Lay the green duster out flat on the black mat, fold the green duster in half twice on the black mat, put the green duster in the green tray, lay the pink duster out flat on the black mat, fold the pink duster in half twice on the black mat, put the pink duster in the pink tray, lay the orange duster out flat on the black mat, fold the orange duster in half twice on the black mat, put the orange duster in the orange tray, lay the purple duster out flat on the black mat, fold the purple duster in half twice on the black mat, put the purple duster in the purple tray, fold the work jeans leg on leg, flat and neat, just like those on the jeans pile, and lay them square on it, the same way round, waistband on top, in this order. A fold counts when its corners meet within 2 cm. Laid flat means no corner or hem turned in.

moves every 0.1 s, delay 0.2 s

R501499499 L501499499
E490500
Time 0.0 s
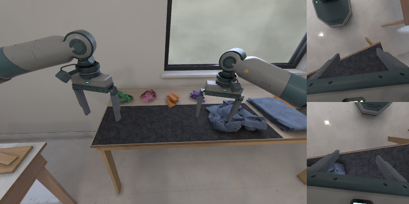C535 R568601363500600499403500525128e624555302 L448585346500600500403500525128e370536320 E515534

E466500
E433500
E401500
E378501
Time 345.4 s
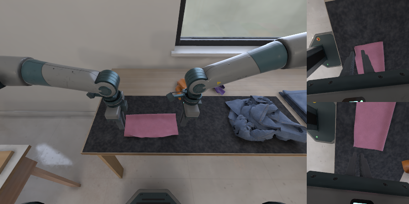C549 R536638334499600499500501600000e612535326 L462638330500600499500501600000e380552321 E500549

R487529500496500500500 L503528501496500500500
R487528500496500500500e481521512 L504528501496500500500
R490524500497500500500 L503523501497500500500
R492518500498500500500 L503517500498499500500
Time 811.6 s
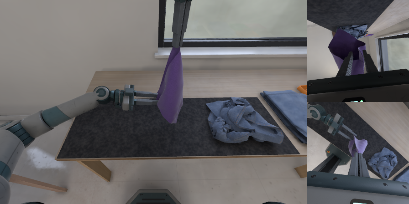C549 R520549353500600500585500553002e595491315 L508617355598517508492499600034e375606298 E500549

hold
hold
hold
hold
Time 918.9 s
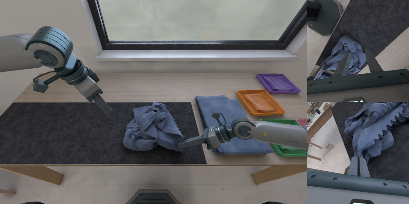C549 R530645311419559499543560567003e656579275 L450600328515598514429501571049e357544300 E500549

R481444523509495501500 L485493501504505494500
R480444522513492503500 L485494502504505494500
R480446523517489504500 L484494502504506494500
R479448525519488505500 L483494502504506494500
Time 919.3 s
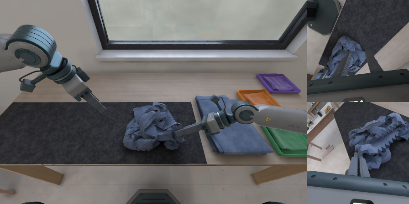C549 R525628319419559499541556572004e654573283 L445598329522596517433502575049e350546290 E500549

R477448528519488505500 L483494501503506495500
R476447528519488505500 L483495501503505495500
R477446528519488505500e482489530 L484494501503505495500
R479446527520487505500 L484494501504505494500
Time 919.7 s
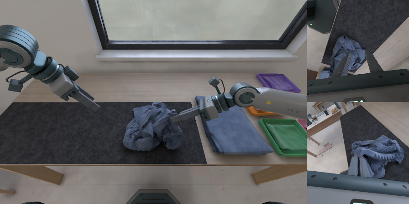C549 R518611327417556500528543586004e649571291 L440596330529594519439503579049e345548281 E500549

R480446526520488505500 L484494500504506494500
R481447523520488505500 L484494501504506494500
R483445521520488505500 L484494501503506494500
R485443519520488505500 L484493501504505494500
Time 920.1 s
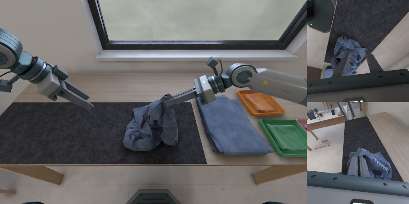C549 R511595336414552499514524596004e644567300 L435595330536591520444504583049e340549270 E500549

R486442517517490504500 L484493501504505494500
R486443515512492503500 L484493500504505494500
R487442516507496502500e481476523 L484493500503506495500
R487442516 L483494501503506495500
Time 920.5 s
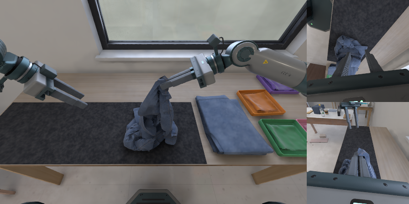C549 R506577343412548499501505600004e638564307 L429594331543588521449504586049e337550261 E500549

R487440516 L484494501503506495500
R486439514501500501500 L484494501504505494500
R488438513 L484493500504505494500
R489438512e478467518 L484492500504505494500
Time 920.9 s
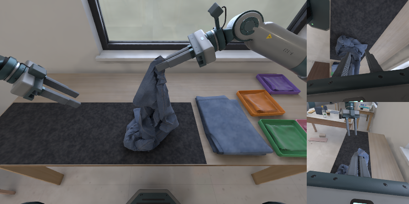C549 R501560348412547498498501600004e632555314 L424593332549584521455504589049e336551254 E500549

R491439512 L485492500504506494500
R492439511 L485493500504506495500
R492440511 L485493500504506495500
R493440510 L485493499504505495500
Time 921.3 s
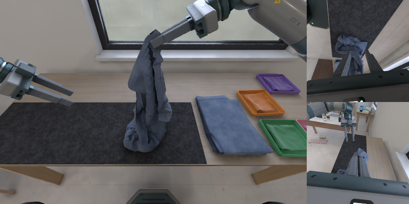C549 R498541352412547498498501600004e625544319 L419590332556580521461503592049e335551248 E500549

R492441509 L486492499503505494500
R492440508e476465509 L486492499503505494500
R491439508 L485492500503505494500
R492439508 L485493500504505495500
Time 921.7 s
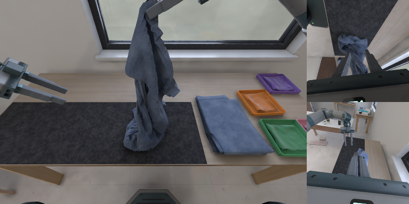C549 R495523356412547498498501600004e618533323 L414588332562576521466501594049e334550243 E500549

R494448505 L488494499503504496500
R497460502 L491495499502504497500
R500475500
L499497499
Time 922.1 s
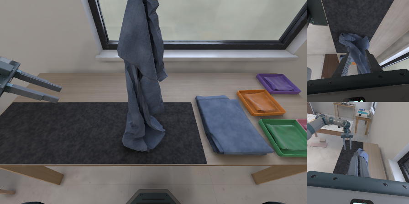C549 R492505359412548498498501600004e611522324 L410586332567571520471500596049e334550240 E500549

R502493499
hold
hold
hold
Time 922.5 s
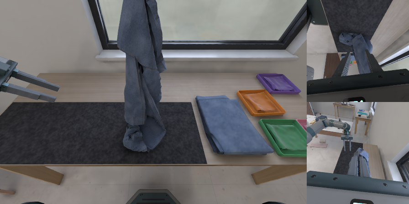C549 R492501359412547498498501600004e609521324 L409586332568571519473500596049e334550240 E500549

hold
hold
R503498498
R504498498 L502498498
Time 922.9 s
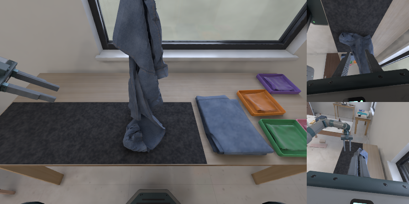C549 R492501359412547498498500600004e609521324 L409586332568571519473500596049e334550240 E500549

hold
hold
hold
L501499499
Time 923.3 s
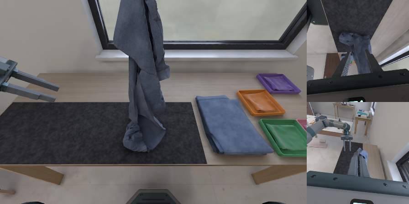C549 R492501359412547498498500600004e610521324 L409586332568571519473500596049e334550240 E500549

hold
hold
E500491
E500470
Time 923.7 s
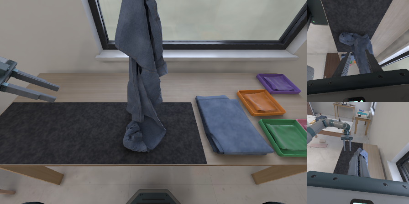C549 R492501359412547498498500600004e610521324 L409586332568571519473500596049e334550240 E500549

E500445
E500433
E500443
hold
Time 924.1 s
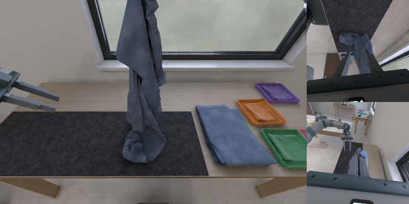C541 R492504357412547498498500600004e610524323 L409589331568571519473500596049e334553238 E500541

hold
hold
hold
hold
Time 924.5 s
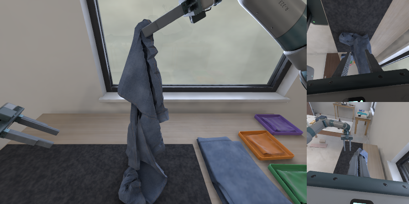C532 R492508356412547498498501600004e610527321 L409592329568571519473500596049e334557237 E500532

hold
hold
hold
hold
